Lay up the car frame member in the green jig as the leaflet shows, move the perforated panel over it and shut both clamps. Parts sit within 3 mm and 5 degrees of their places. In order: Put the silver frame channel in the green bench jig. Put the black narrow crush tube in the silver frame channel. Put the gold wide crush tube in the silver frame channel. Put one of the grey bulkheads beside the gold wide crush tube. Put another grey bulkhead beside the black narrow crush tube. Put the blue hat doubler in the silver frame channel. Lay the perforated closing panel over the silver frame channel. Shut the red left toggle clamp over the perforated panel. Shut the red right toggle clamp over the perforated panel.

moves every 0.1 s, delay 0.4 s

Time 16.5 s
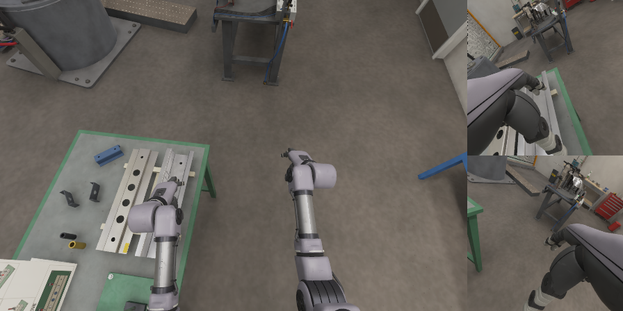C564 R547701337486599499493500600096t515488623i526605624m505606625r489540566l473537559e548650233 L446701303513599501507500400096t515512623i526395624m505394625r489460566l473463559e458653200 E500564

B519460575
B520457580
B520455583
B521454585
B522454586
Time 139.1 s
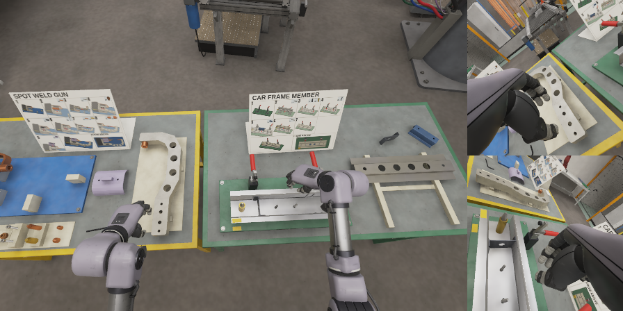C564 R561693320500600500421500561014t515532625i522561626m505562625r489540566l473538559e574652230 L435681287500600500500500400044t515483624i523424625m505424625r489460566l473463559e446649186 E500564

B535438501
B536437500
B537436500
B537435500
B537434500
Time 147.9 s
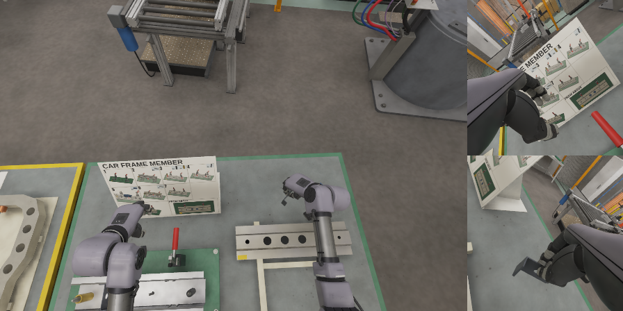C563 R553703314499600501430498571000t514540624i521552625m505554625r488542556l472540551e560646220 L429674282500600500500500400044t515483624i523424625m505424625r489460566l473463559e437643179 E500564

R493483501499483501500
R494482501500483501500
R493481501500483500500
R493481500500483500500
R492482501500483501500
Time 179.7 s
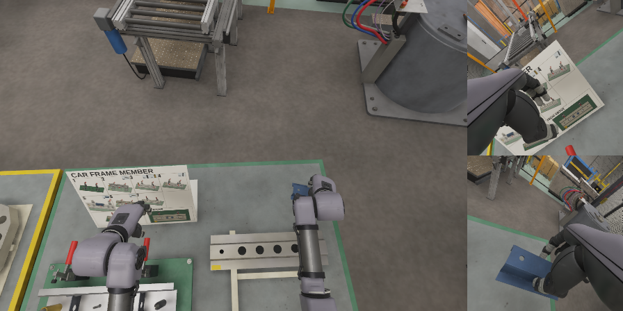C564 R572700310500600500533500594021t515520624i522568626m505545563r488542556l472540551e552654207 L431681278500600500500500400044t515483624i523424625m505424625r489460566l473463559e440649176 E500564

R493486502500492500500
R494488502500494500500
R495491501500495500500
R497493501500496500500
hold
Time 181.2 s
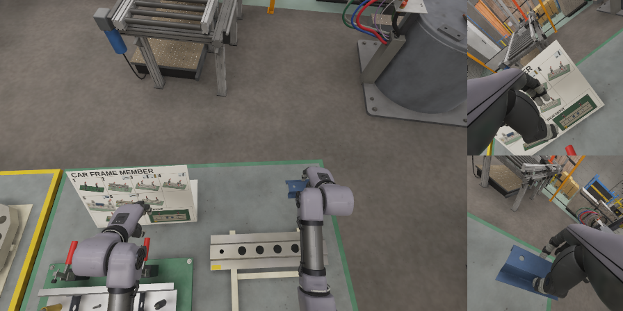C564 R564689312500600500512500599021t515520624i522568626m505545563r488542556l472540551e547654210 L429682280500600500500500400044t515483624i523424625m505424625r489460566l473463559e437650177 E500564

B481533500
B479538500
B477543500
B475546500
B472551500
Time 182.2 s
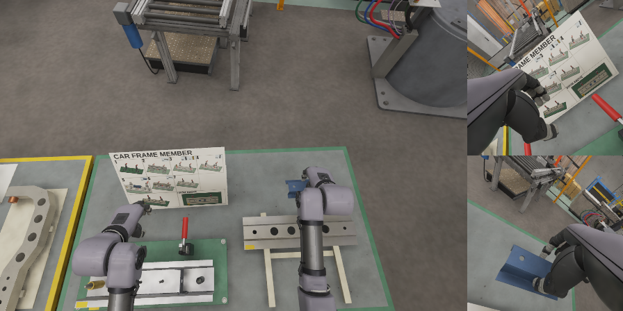C564 R557687306500600500511500599021t515520624i522568626m505545563r488542556l472540551e541652204 L422679273500600500500500400044t515483624i523424625m505424625r489460566l473463559e431648171 E500564

B463566500
B463567500
B463568500
B462568501
B463567501
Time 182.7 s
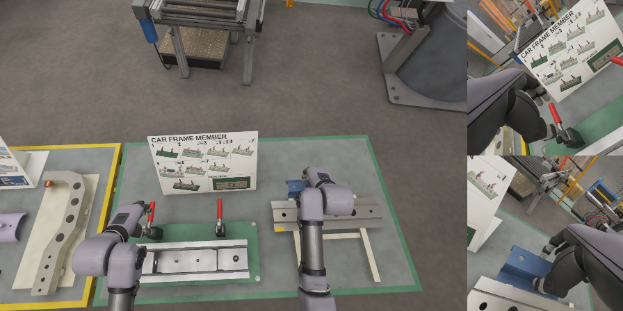C563 R558689311500600500511500599021t515520624i522568626m505545563r488542556l472540551e543654209 L424681278500600500500500400044t515483624i523424625m505424625r489460566l473463559e433649175 E500564

B464565500
B464566500
Rt503511498r500501500l500501499 B466562500
B467560500
B467559500
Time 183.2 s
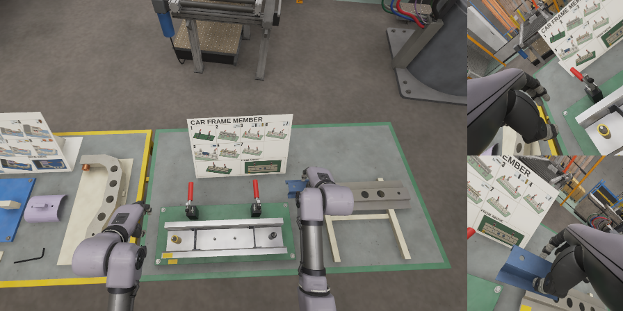C564 R558688307500600500513500599021t515520624i522568626m505545563r488542556l472540551e540653204 L423681275500600500499500400044t515483624i523424625m505424625r489460566l473463559e430649172 E500564

B469556501
B471553500
B473549500
B475545500
B478541500
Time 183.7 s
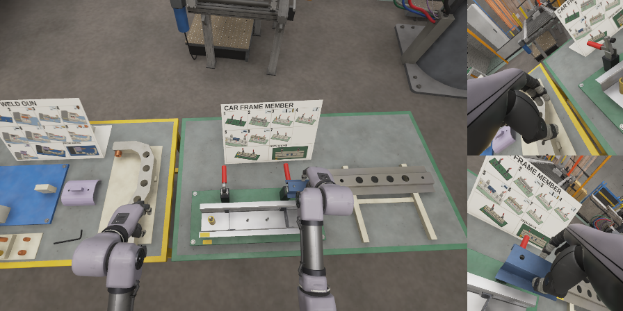C564 R557690309500600500511500599021t516520624i522568626m505545563r488543556l472541551e541654207 L422682276500600500500500400044t515483624i523424625m505424625r489460566l473463559e431650174 E500564

B480537500
R500499501 B483531500
B485527500
B488522500
B490517500
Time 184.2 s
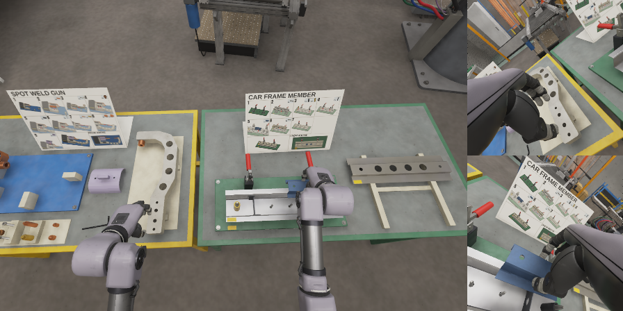C564 R558688316500600500512500599021t516520624i522568626m505545563r488543556l472541551e542653214 L424681284500600500500500400044t515483624i523424625m505424625r489460566l473463559e432649181 E500564

B493511500
B497505500
hold
Rt500511498
hold
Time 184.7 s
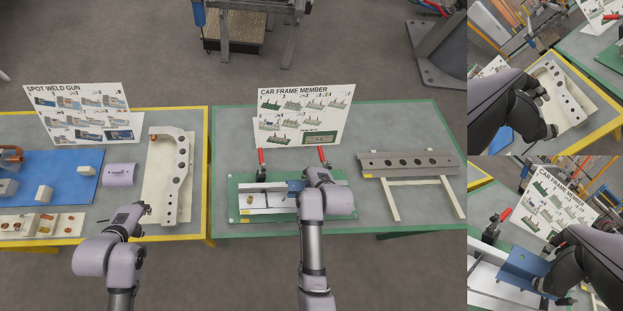C564 R562689310500600500512500599021t516520624i522568626m505545563r488543556l472541551e546653208 L427681277500600500500500400044t515483624i523424625m505424625r489460566l473463559e435649175 E500564

hold
R500502500
R500506500
R501511500
R501514500
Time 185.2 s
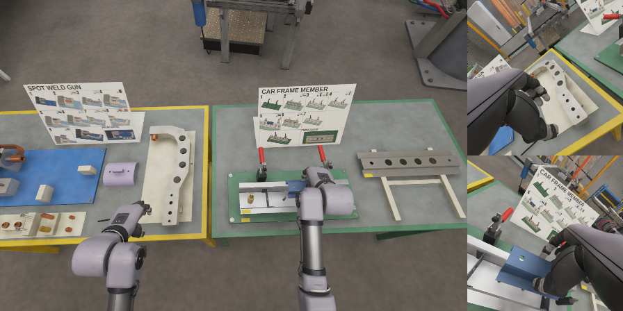C564 R564690312500600500512500599021t514521624i522568626m505545563r488543556l472541551e548655210 L430682280500600500499500400044t515483624i523424625m505424625r489460566l473463559e437651177 E500564

R501518500
R501522500t503511498
R502523500
R502522500
R501521500
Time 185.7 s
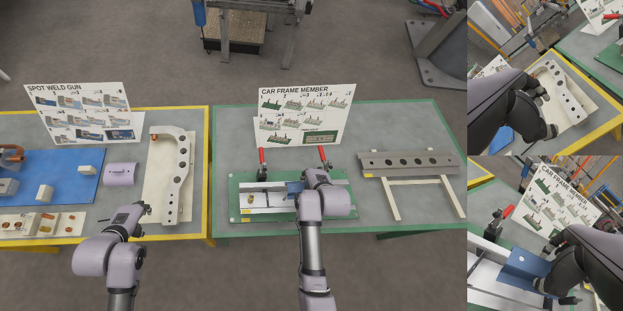C564 R565696312500600500512500599021t514521624i522568626m505545563r488543556l472541551e549655209 L430682280500600500499500400044t515483624i523424625m505424625r489460566l473463559e437651177 E500564

R500519500
R501517500
R501514500
R501510501
R500507501
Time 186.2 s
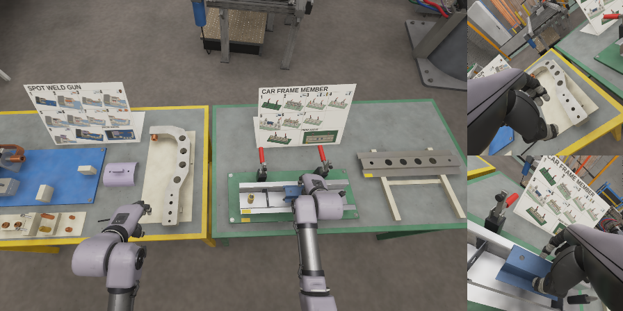C564 R565708312500600499512501599021t515520624i522568626m505545563r488543556l472541551e550655209 L430682280500600500499500400044t515483624i523424625m505424625r489460566l473463559e438651177 E500564

R500503500
hold
hold
hold
hold
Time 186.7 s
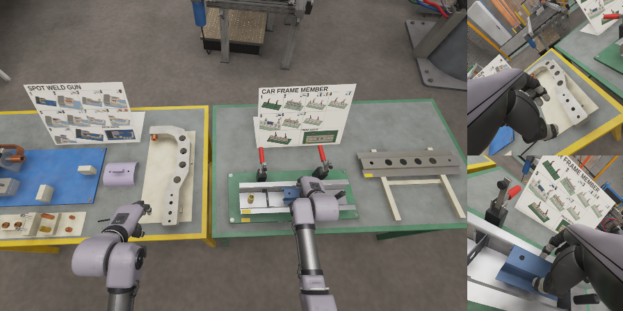C564 R566713312500600500512500599021t515520624i522568626m505545563r488543556l472541551e551655209 L430682280500600500499500400044t515483624i523424625m505424625r489460566l473463559e438651177 E500564

R500501500
R500503501
R500504501
R500505501
R500505500
R499505500
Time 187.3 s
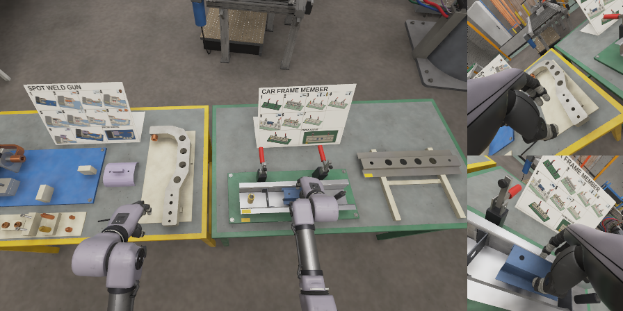C564 R566714312500600500512500599021t515520624i522568626m505545563r488543556l472541551e551655209 L430682280500600500499500400044t515483624i523424625m505424625r489460566l473463559e437651177 E500564

R500505501
R500505500
R500505500
R500505500
R500505501
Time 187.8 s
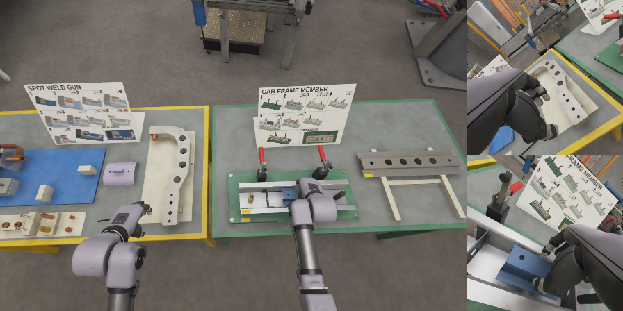C564 R565717312500600500512500599021t515520624i522568626m505545563r488543556l472541551e551655210 L430682280500600500499500400044t515483624i523424625m505424625r489460566l473463559e437651177 E500564

R500506500
R500506500
R500505500
R500505501
R500505500
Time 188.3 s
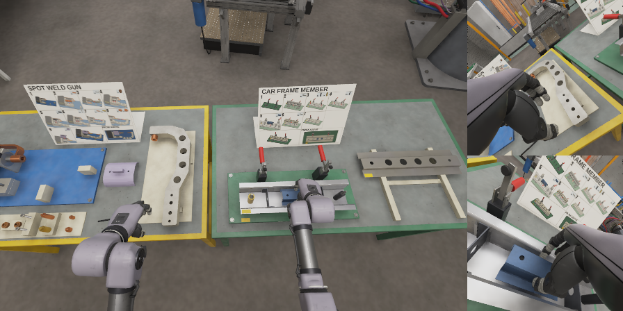C564 R565720312500600500512500599021t515520624i522568626m505545563r488543556l472541551e551655210 L430682280500600500499500400044t515483624i523424625m505424625r489460566l473463559e438651177 E500564

R500505500
R500505500
R500504501
R500503500
R500503500
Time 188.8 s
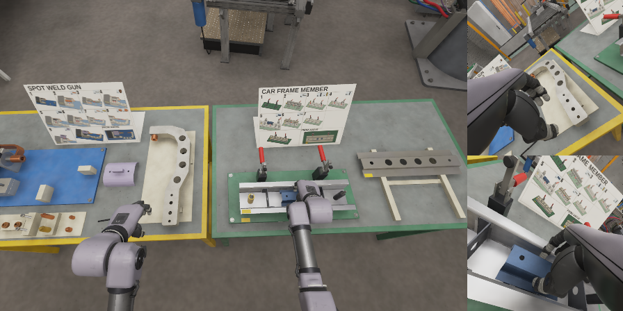C564 R565723312500600500512500599021t515520624i522568626m505545563r488543556l472541551e551655211 L430682280500600500499500400044t515483624i523424625m505424625r489460566l473463559e438651177 E500564

R500503500
R500502500
R500502500t500511498
R500502500
R500502501
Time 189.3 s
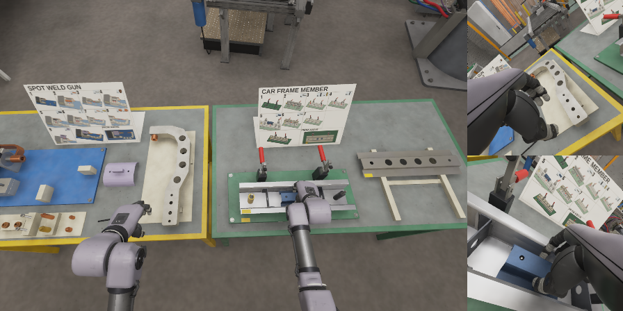C564 R565726312500600500512500599021t515520624i522568626m505545563r488543556l472541551e551655212 L430682280500600500499500400044t515483624i523424625m505424625r489460566l473463559e438651177 E500564

hold
R500499500
Rt503511498i499490498
hold
R500499501
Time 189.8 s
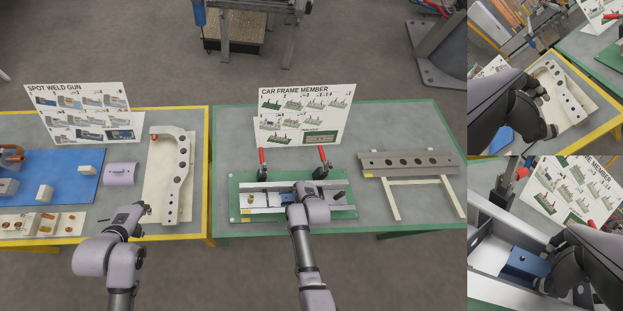C564 R565727312500600500512500599021t514520624i522568626m505545563r488543556l472541551e551655212 L430682280500600500499500400044t515483624i523424625m505424625r489460566l473463559e437651177 E500564

hold
hold
R501500500t501508499i499492498
Rt501503500i500497500
Rt500499500i500501500
hold
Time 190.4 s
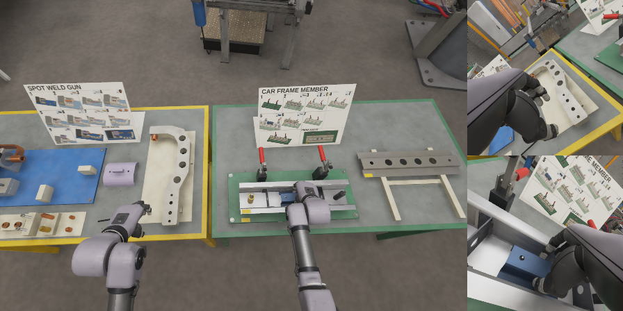C564 R564725313500600500511500599021t515520624i522568626m505545563r488543556l472541551e551654213 L429681279500600500500500400044t515483624i523424625m505424625r489460566l473463559e438649177 E500564

Rt500499500i500501500
Ri500502500
Rt500497500i500505500
Rt500498500
Ri501506500
Ri501507500
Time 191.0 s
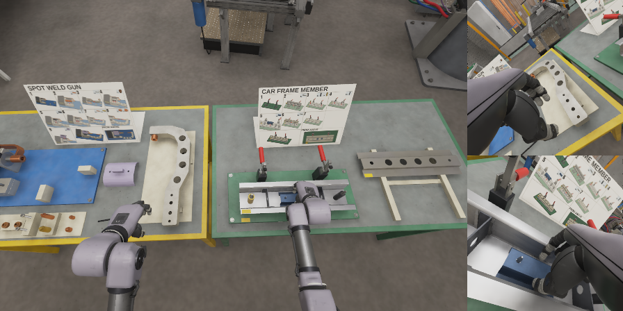C564 R565726312500600500512500599023t515519624i522569626m505545563r488543556l472541551e551655212 L430682280500600500499500400044t515483624i523424625m505424625r489460566l473463559e437651177 E500564

Rt500497500
Ri501508501
Rt500496500i501509501
hold
Rt500495500i501510501
Rt500494500
Ri501511501
Rt499493500 L500500501t500502500i500498500m500498500
R500499502 L501500503t500505500i500495500m500495500
R500497502t499492500i501511500 L503501507t500508500i501492500m500491500
R500495502t499491500i501512500 L504502511t500510500i501490500m500490500
R500492501 L505503515t500510500i501491500m500490500
R500491502t499492500 L506504518500499500500
R499491501t500499500i501505500m500499511r501497510l501497509 L508505520m500497500
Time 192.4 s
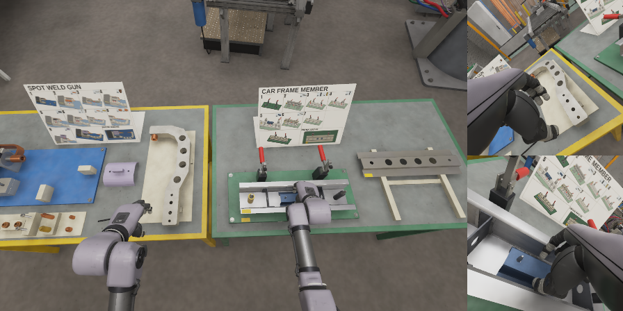C564 R564725313500600499511501599023t515519624i523571626m505545563r488543556l472541551e551654212 L430681280500600500500500400052t515487624i524419626m505419625r489460566l473463559e439650178 E500564

R500487501t501503501i500498500 L509505522
R500483501t501510500i499491499m500499507r500498506l501498506 L509504523500500499500
R500479500t501513499i499486498m500500497r500501498l500501498 L508504522500499499500
R499476500m500500497r500500497l500500497 L508505521
R500474500t499498500i500503500m500500503r500500502l500500502 L509505522
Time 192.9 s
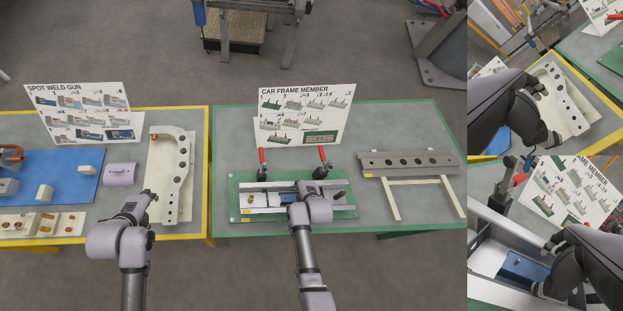C564 R564720313500600500511500599031t515515624i523578626m505543571r489540563l473538557e551654211 L433683290501600500501500400071t515497624i524410626m505410625r489460566l473463559e446653188 E500564

R500474501i501507501 L509504523
R499475502500499500500 L508504522501499500500
R497475505500498501500t500497501 L508505521
R494477510500497501500 L508505521500499499500
R491480514500496501500 L508504522
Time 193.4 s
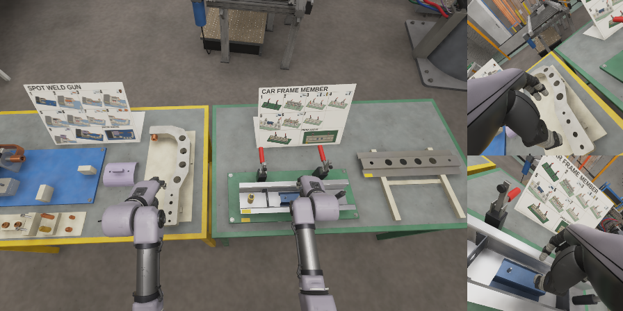C564 R565709312500600500512500599020t515522624i523570625m505543573r489540565l473538559e550655209 L438687302502600500501500400072t515497624i524410626m505410625r489460566l473463559e452655201 E500564

R488484518500496501500 L508504522
R488489520500496501500 L509504521
R487493521500496501500 L509505521
R486494521500496501500 L508505522500499500500
R486494520500496501500 L508505520
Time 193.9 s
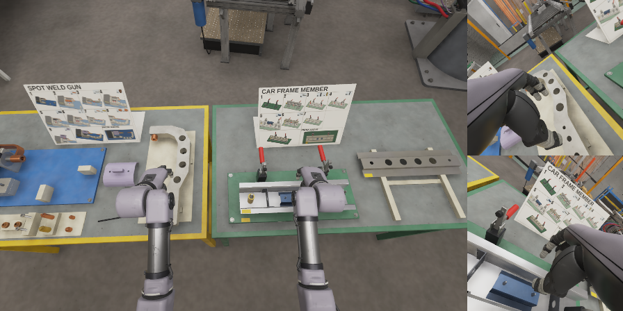C564 R562698318499600500507500600024t515519625i523573625m505543575r489540566l473538560e548654214 L443689313503600500502500400072t515497624i524410626m505410625r489460566l473463559e455654211 E500564

R488494518500496501500 L507504519
R490496515500497501500 L507504516501500499500
R492497513501498501500 L506503513
R493498510501498500500 L504502510
R495498507500498500500 L502502507500499500500
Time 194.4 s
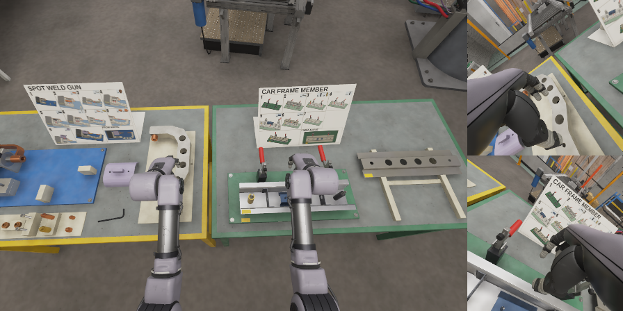C564 R555694328497600500500500600024t515519625i523573625m505543575r489540566l473538560e545652225 L447692324503600500503500400072t515497624i524410626m505410625r489460566l473463559e458652221 E500564

hold
R500499501
hold
L500500500
hold
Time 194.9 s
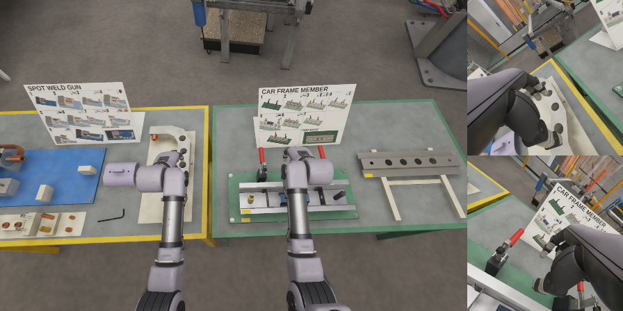C564 R552693333497600500496500600024t515519625i523573625m505543575r489540566l473538560e544650230 L449693329504600500504500400072t515497624i524410626m505410625r489460566l473463559e459651225 E500564

Rt500497501i500505502m500500504
Rt500488501i501514502m500504521
Rt500480501i502526501m500527543
Rt500474498i502526498m500552545
Rt501480497i502515497m500552528
Ri501507498m500534508
Rm500517500
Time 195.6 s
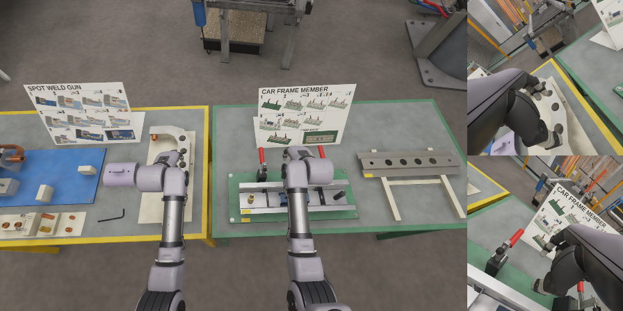C564 R552693333496600500496500600036t515512626i524582627m505544588r489540566l473538560e544650230 L449693329504600500504500400072t515497624i524410626m505410625r489460566l473463559e459651225 E500564

Rt500498499m500509499
Ri500502499
B500497500
Rm500501500 B501492500
B502486500
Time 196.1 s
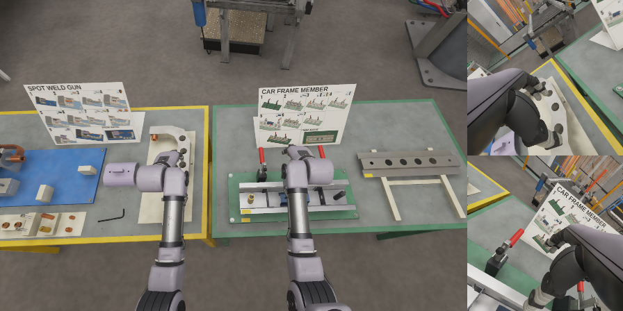C564 R552693333496600500496500600096t515489623i526604625m505602626r489540566l473538560e544650230 L449693329504600500504500400072t515497624i524410626m505410625r489460566l473463559e459651225 E500564

B503480500
B503475500
B504469500
B505463500
B506458500
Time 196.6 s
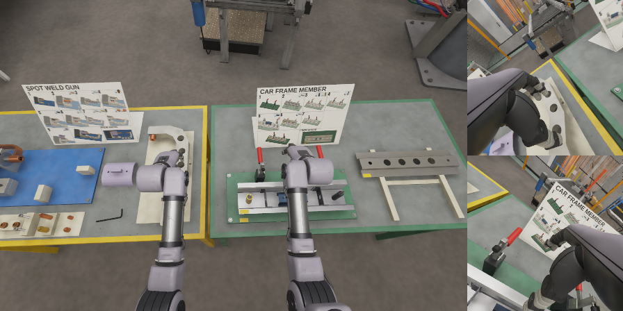C564 R552692332497600500496500600096t515488623i525601626m505606625r489540566l473538560e545649229 L449692328504600500504500400072t515497624i524410626m505410625r489460566l473463559e461650224 E500564

B506453501
B507450501
B507445500
B508442500
B508437500
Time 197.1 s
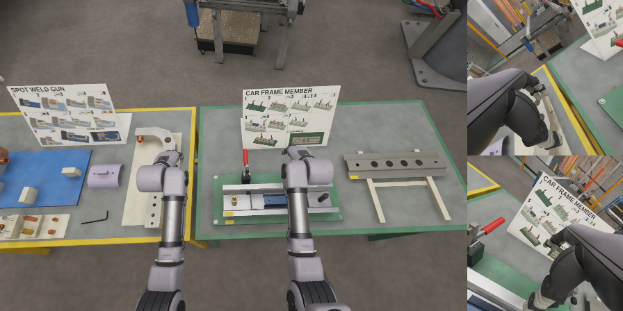C564 R555691338497600500496500600096t515488623i525601626m505606625r489540566l473538560e550649235 L452691334504600500504500400072t515497624i524410626m505410625r489460566l473463559e465650231 E500564

B509435500
B509430500
B510429501
B510427501
B510425500
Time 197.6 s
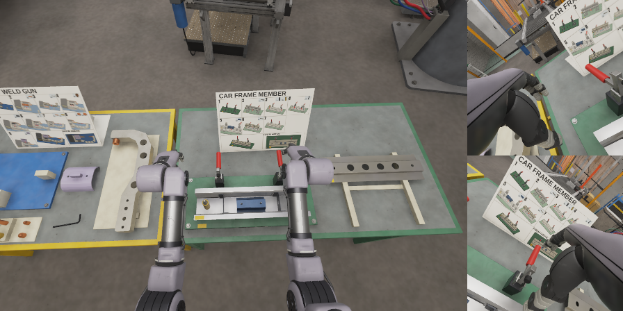C564 R557693336496600500496500600096t515488623i525601626m505606625r489540566l473538560e553650233 L454693331504600500504500400072t515497624i524410626m505410625r489460566l473463559e468651228 E500564

B510424500
B510424500
B510425501
B510425501
B510423501
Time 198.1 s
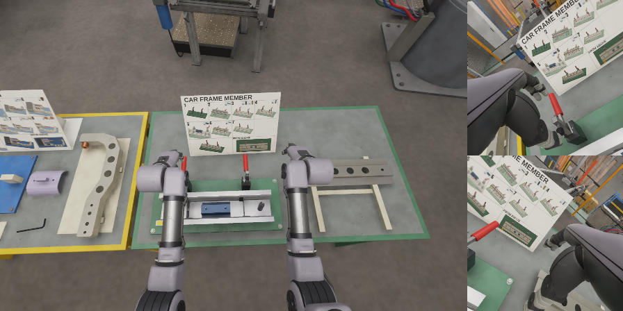C563 R557689336496600500495500600096t515488623i525601626m505606625r489540566l473538560e554647233 L455689331504600500505500400072t515497624i524410626m505410625r489460566l473463559e470648228 E500564

B510426500
B510428500
B509431500
B509432500
B508437500
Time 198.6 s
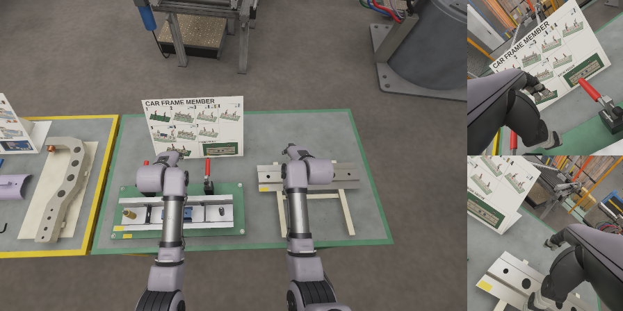C564 R556694337497600500495500600096t515488623i525601626m505606625r489540566l473538560e553651234 L454694331504600500505500400072t515497624i524410626m505410625r489460566l473463559e468652228 E500564

B508440500
B508442501
B507447500
B506451500
B506456500
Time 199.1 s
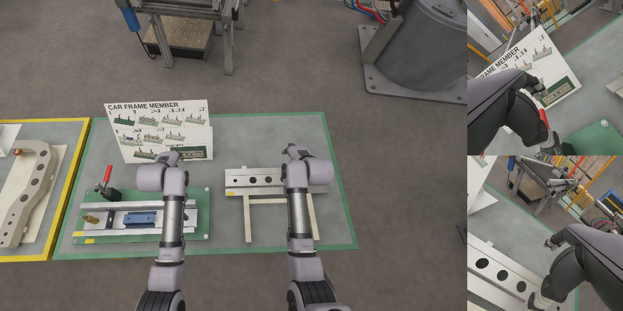C564 R554691334496600500496500600096t515488623i526601626m505606625r489540566l473538560e550648231 L451691330503600500504500400072t515497624i524410626m505410625r489460566l473463559e465649226 E500564

B505461501
B505466500
B504472500
B503478500
B502483500
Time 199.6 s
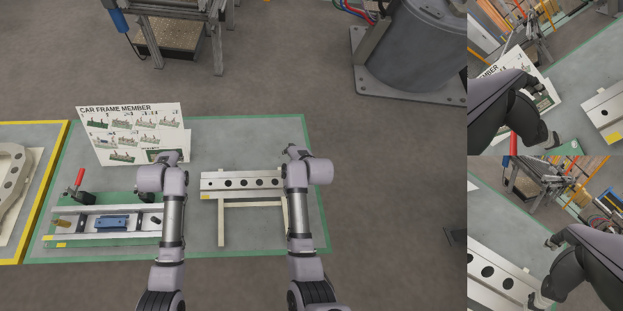C564 R555693334497600500495500600096t515488623i526602626m505606625r489540566l473538560e550650231 L452693329504600500505500400072t515497624i524410626m505410625r489460566l473463559e465651225 E500564

B501489500
hold
hold
hold
hold
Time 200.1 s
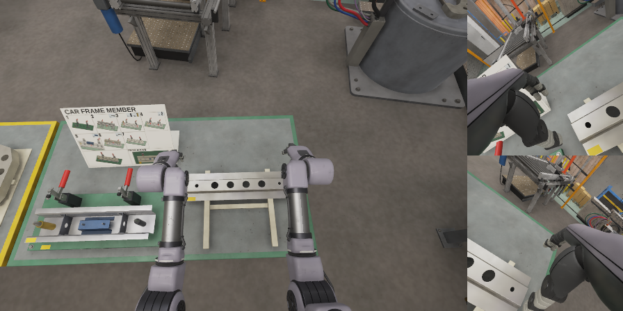C564 R559689336497600500496500600096t515488623i526602626m505606625r489540566l473538560e551647233 L456690332504600500504500400072t515497624i524410626m505410625r489460566l473463559e466648228 E500564

hold
hold
hold
hold
hold
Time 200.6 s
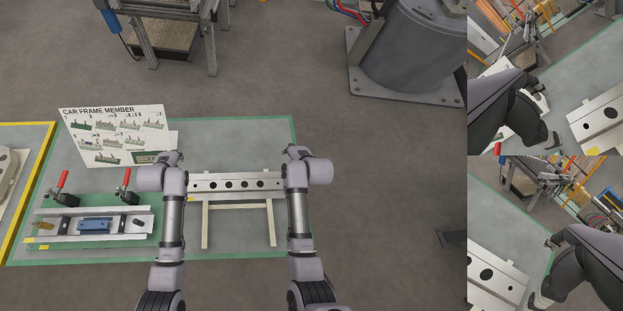C564 R549694332496600500496500600096t515488623i526602626m505606625r489540566l473538560e541652228 L446694327504600500504500400072t515497624i524410626m505410625r489460566l473463559e456653223 E500564

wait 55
R500504500t500504501i500499500m500499500 L501504500t500499500m500501500
R501508499t500510501i500496500m500496500 L501508500
R502513498t500513501i499494500m500492500 L502513499t501494500i500503500m500503500
R502517498t500513501i499494499m500490500 L502516499t500499500i500501500m500501500
R502521499501500499500t499507500i500495498m500489500 L503521500501500501500t500498500m500501500
R503525498t499506500i499494499m500489500 L503524500t500491500i500504500m500505500r500500499l500500499
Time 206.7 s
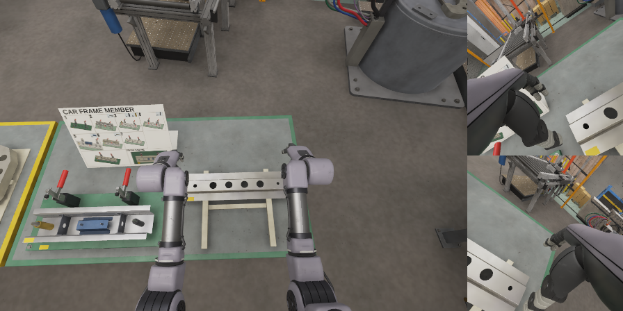C564 R548695332496600500496500600096t515490623i525601626m505606625r489540566l473538560e541652228 L446695327504600500504500400071t515496624i524410626m505410625r489460566l473463559e456653223 E500564

R503526497501501500500t500504500m500495500 L504527499t500499500i500501500m500501500r500500501l500500501
R503527497501501500500i500495500m500495500 L504528499501501500500t500497500i500502500m500502500r500500501l500499500
R502527498t500505500m500499500 L504527499501501501500t500504500i500499500m500499500r500500501l500500501
R502527498t500501500m500499500 L503526499t500503500m500499500
R503526498501500499500t500499500m500499500 L503526500
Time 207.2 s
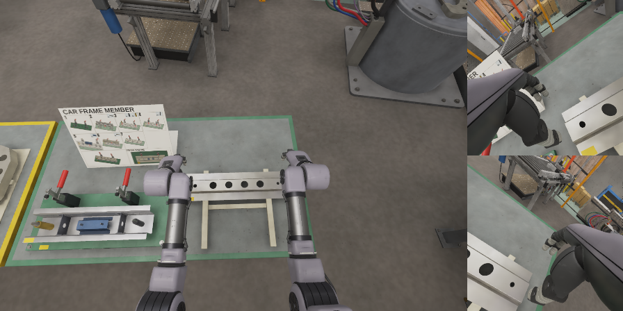C564 R550706331497600501496499600071t515505624i525591625m505590625r489540566l473538560e543652227 L447706327503600501504501400061t515490625i524414626m505414625r489460565l473463559e456653222 E500564

R503527498t500498500 L502527500501500500500
R502527499 L502527500
R501526499500501500500 L502527499
R501525500 L501524500
R500524499 L500523500
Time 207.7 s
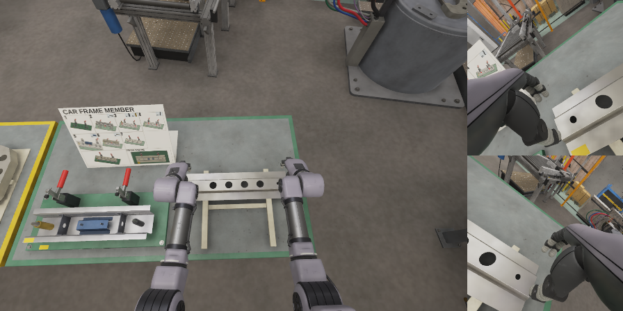C564 R551720330498600502496498600065t515508624i524587625m505588625r489540566l473538560e544652227 L449720327502600501503501400064t515493625i524413626m505413625r489460566l473463560e455652224 E500564

R500520500 L500520500
R500516500 L501516500
R501512500 L500512500
R501508500 L500509500
R500504499
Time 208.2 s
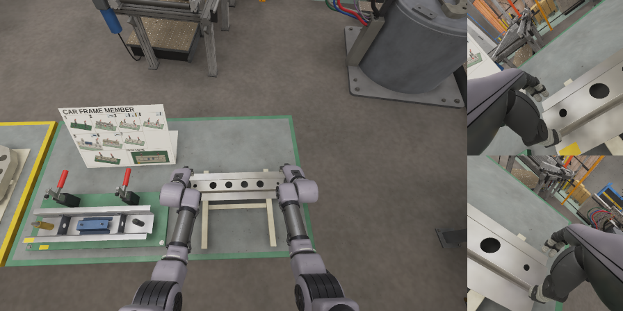C564 R552733329498600502497498600065t515507624i524587625m505587625r489540566l473538560e546651233 L450733326502600502503502400065t515493625i524413626m505413625r489460566l473463560e454651229 E500564

hold
hold
hold
R500501500 L500501500
R500502500 L500502500
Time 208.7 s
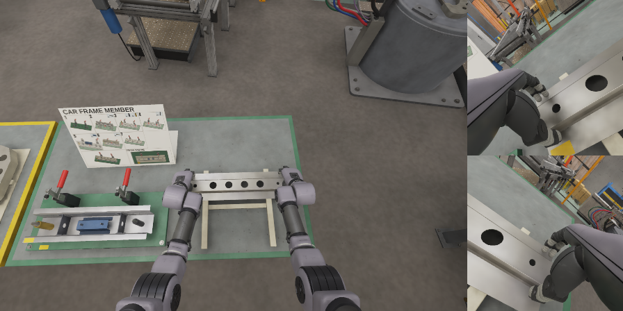C564 R552738329498600502497498600065t515507624i524587625m505587625r489540566l473538560e546650235 L450738327502600502503502400065t515493625i524413626m505413625r489460566l473463560e453651232 E500564

R500503501 L500503500
R500502501 L500503500
R500502501 L500503500
R500502500
R500502500 L500501500
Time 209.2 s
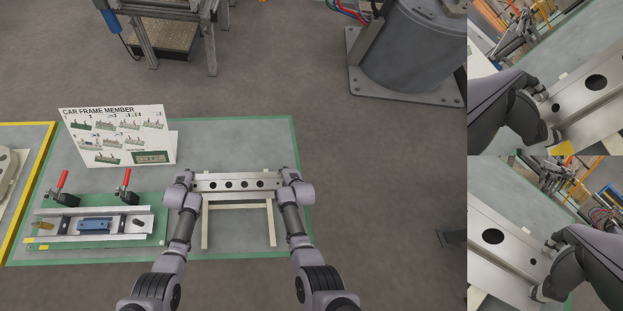C564 R552738329498600502497498600065t515507624i524587625m505587625r489540566l473538560e546650235 L450739326502600502503502400065t515493625i524413626m505413625r489460566l473463560e453650232 E500564

R500502499 L500501501
L500502500
R500501500
R500500500 L500500500
hold
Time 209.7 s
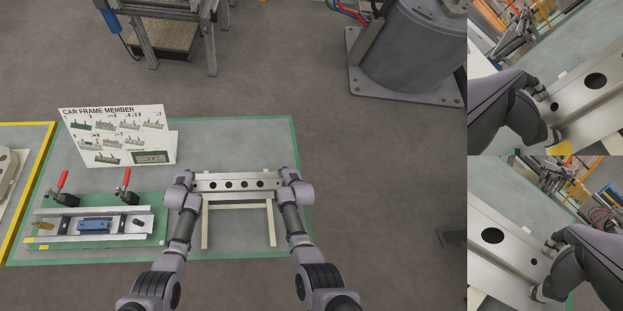C564 R552739329498600502497498600065t515507624i524587625m505587625r489540566l473538560e546649236 L450740326502600502503502400065t515493624i524413626m505413625r489460566l473463560e453650233 E500564

hold
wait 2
L500500499
Rt500502500i500498500m500499500 Lt500499500m500501500
Rt500505500i499495500m500495500 Lt500496500i500504500m500505500
Rt500506500i499494500 Lt500495500
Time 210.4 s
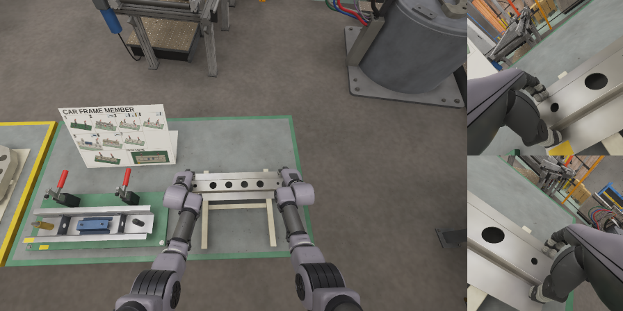C564 R552739329498600502497498600066t515507624i524587625m505587625r489540566l473538560e546649236 L450740327502600502503502400065t515494624i524413626m505413625r489460566l473463560e453650233 E500564

Rt500505500i499494500m500495500 Li500504500m500505500
Rt500505500i499495500m500495500 Lt500496500i500504500m500505500
Rt500499500i500495500m500495500 Lt500496500i500505500m500505500
Ri500501500m500499500 Lt500501500i500505500m500500501
R500501499t501509500i500497500m500497499l500500499 Lt500501500i500505500m500499500
